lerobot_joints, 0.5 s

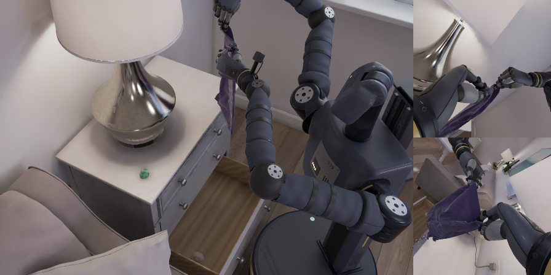R joints 56 127 -32 82 -30 91 112, 261 -566 1126, 29 -5 -96, 68 72 17, 0, tips 19 51 120, 28 57 126, 5 39 119, -10 42 56, -22 42 51. L joints 108 -20 -82 88 27 -31 162, 278 -427 1132, -43 -89 -13, -89 44 -8, 0, tips 14 -39 125, 24 -48 125, 7 -50 126, -10 -43 56, -22 -42 51. Torso joints 517. Camera 692 661 2007, -19 -63 -75, -96 28 1
{"right_j1.pos": 55.6, "right_j2.pos": 127.1, "right_j3.pos": -32.3, "right_j4.pos": 82.4, "right_j5.pos": -30.4, "right_j6.pos": 90.8, "right_j7.pos": 111.9, "right_grip.pos": 0, "right_thumb_x.pos": 18.6, "right_thumb_y.pos": 50.8, "right_thumb_z.pos": 120.3, "right_index_x.pos": 28.1, "right_index_y.pos": 57.0, "right_index_z.pos": 126.3, "right_middle_x.pos": 5.1, "right_middle_y.pos": 39.5, "right_middle_z.pos": 119.2, "right_ring_x.pos": -10.0, "right_ring_y.pos": 42.5, "right_ring_z.pos": 56.2, "right_little_x.pos": -21.8, "right_little_y.pos": 41.6, "right_little_z.pos": 51.1, "left_j1.pos": 108.5, "left_j2.pos": -20.0, "left_j3.pos": -81.8, "left_j4.pos": 87.9, "left_j5.pos": 26.9, "left_j6.pos": -31.0, "left_j7.pos": 162.1, "left_grip.pos": 0, "left_thumb_x.pos": 14.2, "left_thumb_y.pos": -39.4, "left_thumb_z.pos": 125.2, "left_index_x.pos": 23.7, "left_index_y.pos": -48.3, "left_index_z.pos": 125.1, "left_middle_x.pos": 6.8, "left_middle_y.pos": -50.3, "left_middle_z.pos": 126.2, "left_ring_x.pos": -9.7, "left_ring_y.pos": -43.4, "left_ring_z.pos": 55.6, "left_little_x.pos": -22.0, "left_little_y.pos": -41.7, "left_little_z.pos": 51.0, "t1.pos": 517.3}

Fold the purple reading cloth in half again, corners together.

{"right_j1.pos": 56.2, "right_j2.pos": 127.3, "right_j3.pos": -32.9, "right_j4.pos": 82.9, "right_j5.pos": -30.6, "right_j6.pos": 90.1, "right_j7.pos": 112.0, "right_grip.pos": 0, "right_thumb_x.pos": 19.9, "right_thumb_y.pos": 71.4, "right_thumb_z.pos": 108.6, "right_index_x.pos": 20.1, "right_index_y.pos": 36.4, "right_index_z.pos": 117.3, "right_middle_x.pos": 4.3, "right_middle_y.pos": 35.7, "right_middle_z.pos": 116.4, "right_ring_x.pos": -10.0, "right_ring_y.pos": 42.5, "right_ring_z.pos": 56.0, "right_little_x.pos": -21.4, "right_little_y.pos": 41.6, "right_little_z.pos": 51.1, "left_j1.pos": 108.8, "left_j2.pos": -20.0, "left_j3.pos": -82.0, "left_j4.pos": 87.4, "left_j5.pos": 27.6, "left_j6.pos": -30.2, "left_j7.pos": 161.9, "left_grip.pos": 0, "left_thumb_x.pos": 19.8, "left_thumb_y.pos": -75.8, "left_thumb_z.pos": 106.7, "left_index_x.pos": 18.3, "left_index_y.pos": -32.2, "left_index_z.pos": 117.3, "left_middle_x.pos": 4.6, "left_middle_y.pos": -32.1, "left_middle_z.pos": 115.7, "left_ring_x.pos": -9.8, "left_ring_y.pos": -43.7, "left_ring_z.pos": 55.4, "left_little_x.pos": -21.7, "left_little_y.pos": -41.7, "left_little_z.pos": 51.0, "t1.pos": 517.4}
